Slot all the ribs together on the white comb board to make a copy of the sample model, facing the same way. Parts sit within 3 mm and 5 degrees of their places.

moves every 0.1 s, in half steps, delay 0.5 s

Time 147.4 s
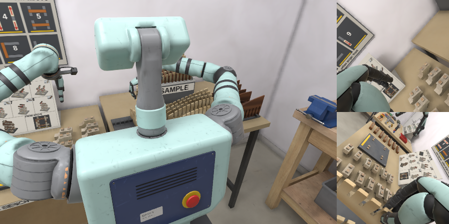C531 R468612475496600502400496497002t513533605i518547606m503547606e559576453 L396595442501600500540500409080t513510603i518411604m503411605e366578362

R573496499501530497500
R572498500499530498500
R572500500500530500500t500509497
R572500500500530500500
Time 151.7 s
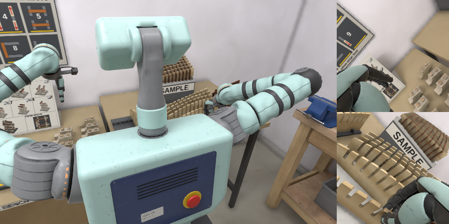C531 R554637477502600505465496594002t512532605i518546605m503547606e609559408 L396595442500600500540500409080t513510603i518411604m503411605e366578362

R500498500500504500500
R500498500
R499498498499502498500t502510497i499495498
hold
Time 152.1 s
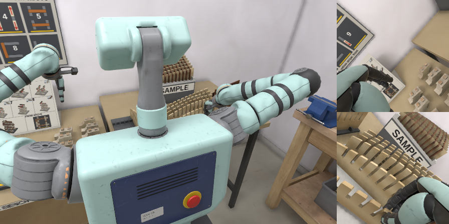C531 R554638478503600505468496595002t512532605i518546605m503547606e609560409 L396595442500600500540500409080t513510603i518411604m503411605e366578362

R501496497
hold
hold
hold
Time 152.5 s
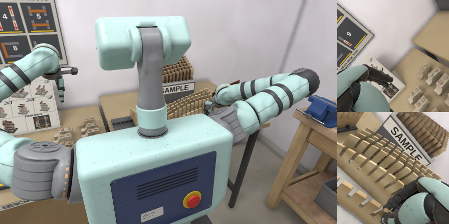C531 R554638478503600504470497595002t512532605i518546605m503547606e609560410 L396595442500600500540500409080t513510603i518411604m503411605e366578362

hold
R498496497
R498494497500498500500
R499494498500496500500
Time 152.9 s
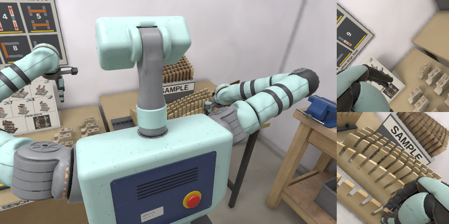C531 R554638478504600504470497596002t512533605i517546605m503547605e609560410 L396595442500600500540500409080t513510603i518411604m503411605e366578362

R499496498500496500500
hold
R500496496501498502500
hold
R501496497500498500500
hold
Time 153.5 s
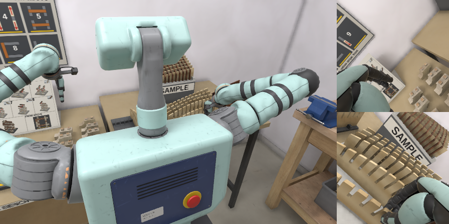C531 R554638478504600504469498595002t512533605i517546605m503547605e609560410 L396595442500600500540500409080t513510603i518411604m503411605e366578362

hold
hold
hold
R501496497500498500500
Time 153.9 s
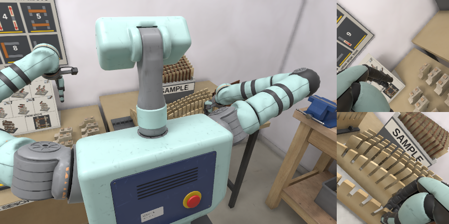C531 R554638478503600504467497595002t512533605i517546605m503547605e609560409 L396595442500600500540500409080t513510603i518411604m503411605e366578362

hold
hold
hold
R499498498
R499500498
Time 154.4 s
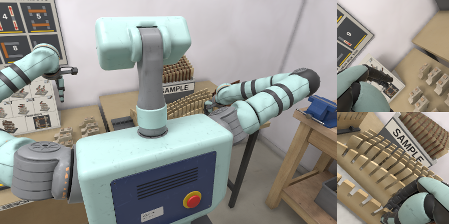C531 R554638478503600504467497594002t512533605i517546605m503547605e609560409 L396595442500600500540500409080t513510603i518411604m503411605e366578362

R501502497
R501502497
R499502498t500510497
R499502498
R499504498
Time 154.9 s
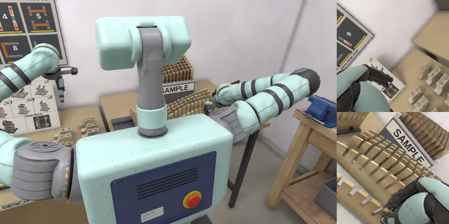C531 R554638478503600504466498594002t512533605i517546605m503547605e609560409 L396595442500600500540500409080t513510603i518411604m503411605e366578362

hold
R500502496
R500502496
R501502497
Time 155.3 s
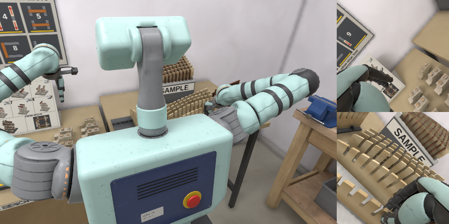C531 R554639478503600504466498594002t512533605i517546605m503547605e609560410 L396595442500600500540500409080t513510603i518411604m503411605e366578362

R499502498
R498502497
hold
hold
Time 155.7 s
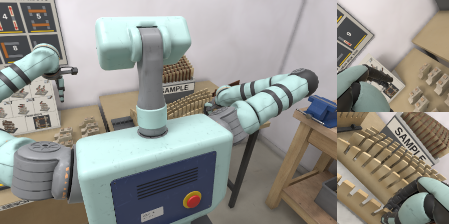C531 R554641478503600504466498594002t512533605i517546605m503547605e609561410 L396595442500600500540500409080t513510603i518411604m503411605e366578362

hold
R501498497
R501500497
R499502498
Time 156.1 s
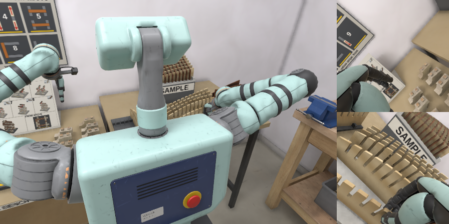C531 R554642478503600504466497594002t512533605i517546605m503547605e608561411 L396595442500600500540500409080t513510603i518411604m503411605e366578362

R499502498
R501502497
R501502497
R501500497501500502500
R501500497499500503500
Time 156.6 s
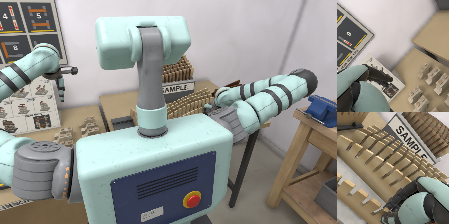C531 R554642478503600504466498594002t512533605i517546605m503547605e608561411 L396595442500600500540500409080t513510603i518411604m503411605e366578362

hold
R500500500499500503500
R502500499
hold
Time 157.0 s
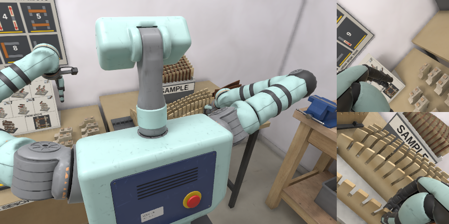C531 R554644478503600504466497594002t512533605i517546605m503547605e608562412 L396595442500600500540500409080t513510603i518411604m503411605e366578362

R502498499499500503500
R502500499
hold
R501500497499500503500
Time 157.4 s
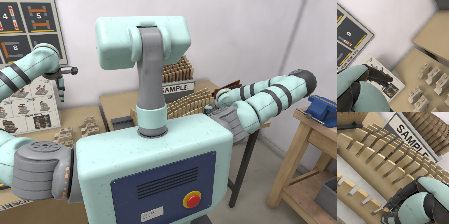C531 R554644478501600503466498594002t512533605i517546605m503547605e608562412 L396595442500600500540500409080t513510603i518411604m503411605e366578362

hold
hold
Rt501507497i500496498m500498499
Rt500503500i500499500m500499500
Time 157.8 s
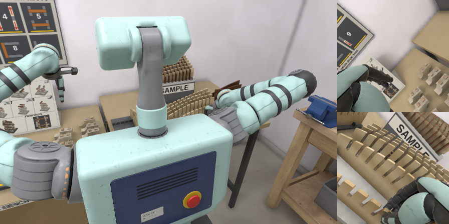C531 R555645478499600502466498594002t512533605i517546605m503547605e608562412 L396595442500600500540500409080t513510603i518411604m503411605e366578362

Rt500499500i500501500m500501500
Rt500499500i500501500m500501500
R499498498t500498500i500502500m500502500
Rt500498500i500502500m500503500
Rt500494500i500505500m500505500
Ri500504500
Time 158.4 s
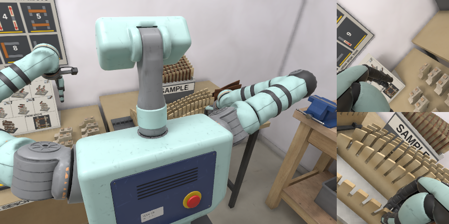C531 R555645478498600502466498594003t512532605i518547605m503547606e608562412 L396595442500600500540500409080t513510603i518411604m503411605e366578362

Rt501497499i500502500m500502499
hold
Rm500499500
hold
R499494498
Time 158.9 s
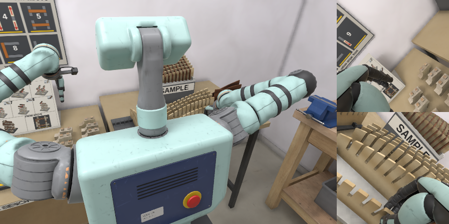C531 R555645478498600502466498594009t512529605i518550605m503551606e608562412 L396595442500600500540500409080t513510603i518411604m503411605e366578362

hold
R501494497
R501494497
R499494498
R499494498
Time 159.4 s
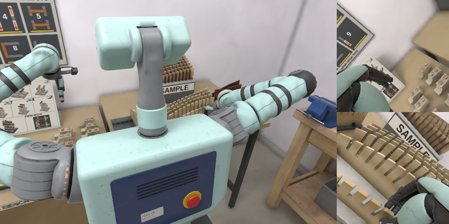C531 R555645478498600502466498594013t513526604i518552605m503552605e608562412 L396595442500600500540500409080t513510603i518411604m503411605e366578362

hold
hold
R500490496
R498482497500498500500
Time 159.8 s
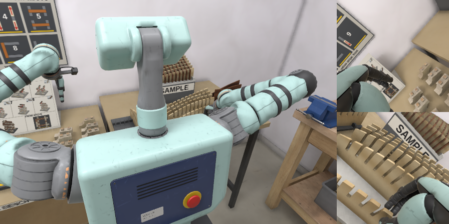C531 R555645478498600502466498594013t513526604i518552605m503552606e608562411 L396595442500600500540500409080t513510603i518411604m503411605e366578362

R495474499500496500500
R491466501500494500500
R483462503500490500500
R474462503502484499500
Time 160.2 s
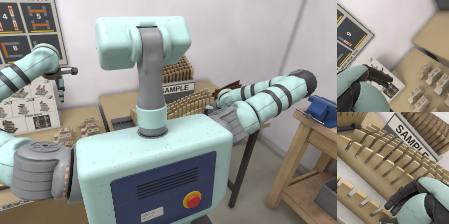C531 R555644478498600502466498594013t513526604i518552605m503552605e608562411 L396595442500600500540500409080t513510603i518411604m503411605e366578362

R465466504500478500500
R460468507500474500500
R456466507501470502500
R451466507501468502500
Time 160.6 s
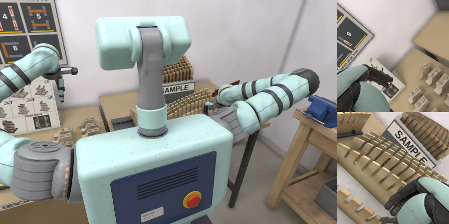C531 R553639479498600502463498593013t513526604i518552605m503552605e609560410 L396595442500600500540500409080t513510603i518411604m503411605e366578362

R449470508500468500500
R449474508500468500500
R449484508501466502500
R449494508501466502500
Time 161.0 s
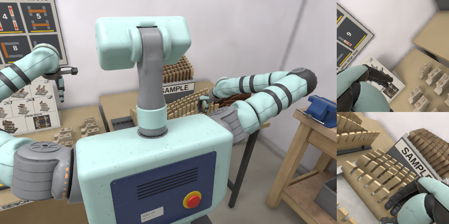C531 R545632480498600502447498585013t513526604i518552605m503552605e608560411 L396595442500600500540500409080t513510603i518411604m503411605e366578362

R449498508500468500500e472514544
R448502507502468499500
R448502507503468501500
R451502507501468502500
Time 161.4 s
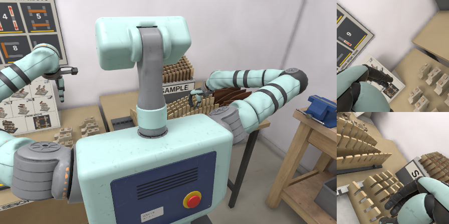C531 R534626483497600501427497569013t513526604i518552605m503552605e605563418 L396595442500600500540500409080t513510603i518411604m503411605e366578362

R450504506501468502500
R450504506500468500500
R451504507500468500500
R451506507503468501500
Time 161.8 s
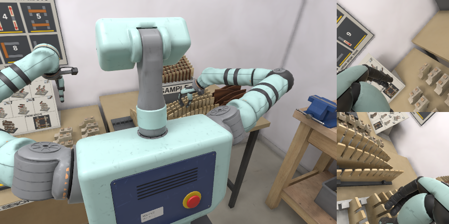C531 R522627485497600501412497548013t513526604i518552605m503552605e600567427 L396595442500600500540500409080t513510603i518411604m503411605e366578362

R450504506503468501500
R450502506500468500500
R448504507500468500500
R450506506503468501500
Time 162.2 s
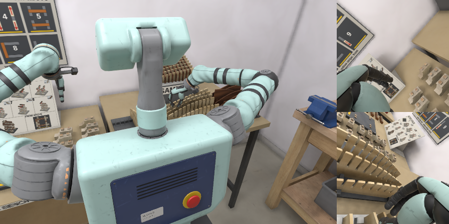C531 R511628487497600500403497525013t513526604i518552605m503552605e592572436 L396595442500600500540500409080t513510603i518411604m503411605e366578362

R455506505503470501500
R457506506500474500500
R464508505500478500500
R471510503502480499500
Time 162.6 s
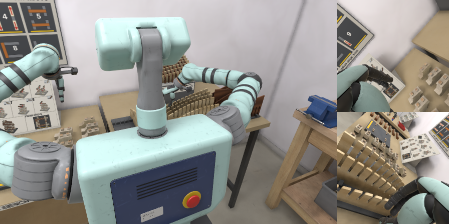C531 R500630489496600499400496499013t513526604i518552605m503552605e582578444 L396595442500600500540500409080t513510603i518411604m503411605e366578362

R478514501502484499500
R484516500503488501500
R490514499501492502500
R495508499500496500500
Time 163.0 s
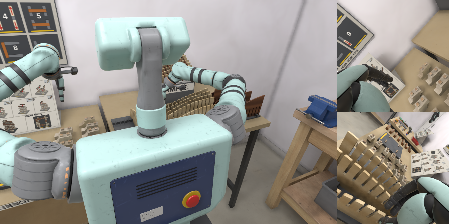C531 R490632491496600498403496477013t513526604i518552605m503552605e569583451 L396595442500600500540500409080t513510603i518411604m503411605e366578362

R497502499
hold
hold
R501498497
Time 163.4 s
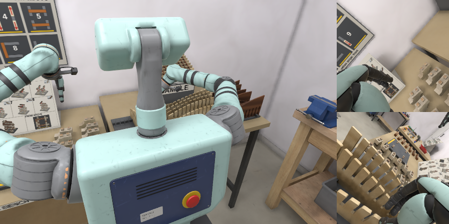C531 R485636492496600499406496466013t513526604i518552605m503552605e561586453 L396595442500600500540500409080t513510603i518411604m503411605e366578362

R501502497
R502506499
R502508499501500502500e494502501
R501508497
R501508497
